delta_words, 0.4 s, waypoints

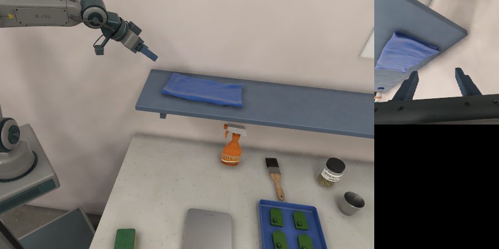R -107 427 843, 62 69 37, -52 1 85, 67. Camera 1811, 4 67 75, 100 -6 0

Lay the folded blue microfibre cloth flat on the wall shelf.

R right 27 down 20 away 15 tipnear 2 ccw 14 tipleft 1 close 26
